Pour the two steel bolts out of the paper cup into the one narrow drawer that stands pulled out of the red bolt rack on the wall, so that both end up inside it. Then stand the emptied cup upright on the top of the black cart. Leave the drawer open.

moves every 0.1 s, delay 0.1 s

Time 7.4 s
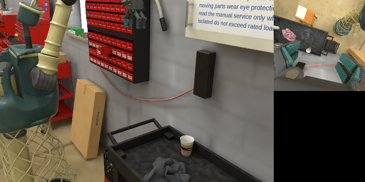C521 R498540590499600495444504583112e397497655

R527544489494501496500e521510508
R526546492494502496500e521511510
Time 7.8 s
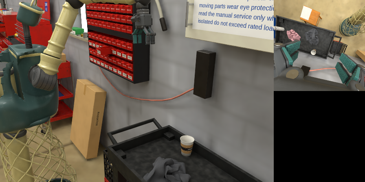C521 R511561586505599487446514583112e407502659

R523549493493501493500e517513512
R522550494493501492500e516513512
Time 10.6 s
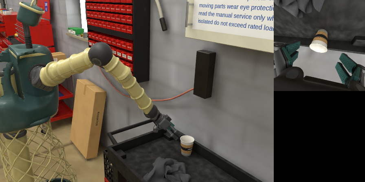C521 R559700603569570515477501597112e455565555

R501499504502499498500
hold
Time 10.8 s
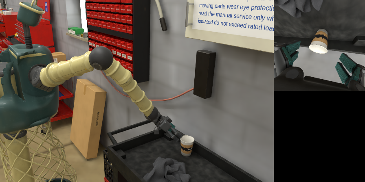C521 R560700603570570516477500597112e454567553

R498497503500500500500
hold
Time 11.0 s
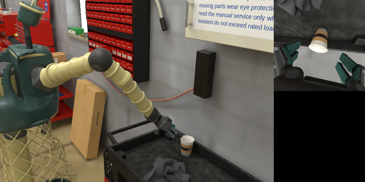C521 R560700603570569517477500597112e454567552

hold
R498499503
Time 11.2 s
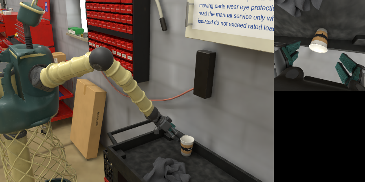C521 R560700603570570517477500597112e454566554

hold
R498499502
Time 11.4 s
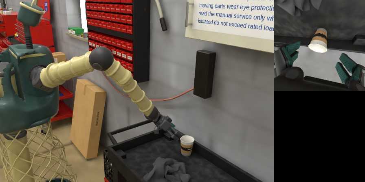C521 R560700604570570517477500597112e454565554

R498500502
hold
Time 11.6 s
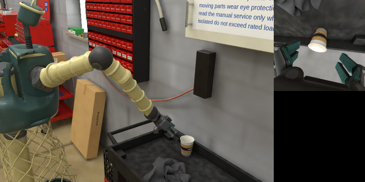C521 R559699605570570516477500597112e454565554

R500501500
hold
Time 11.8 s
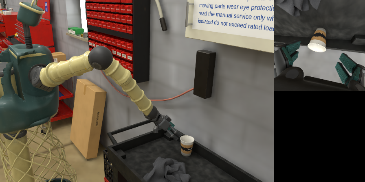C521 R559699605570570516477500597112e454566553

hold
R505507498501500498500
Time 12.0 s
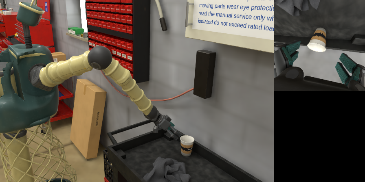C521 R559699605570570516477500597112e454567553

R510513499501500496500
R514519501501500494500
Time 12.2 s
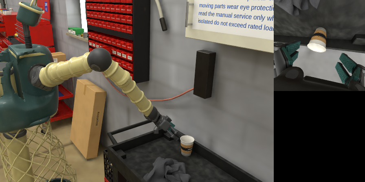C521 R561702605572568517477500597112e455572550

R516520504502500492500
R516520504502500492500
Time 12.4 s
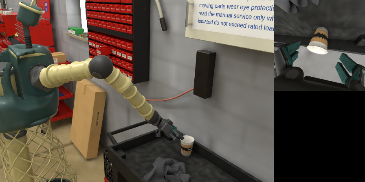C521 R565707605575564518477500597112e456581547

R515518504502500493500
R515517504501500493500e506537496
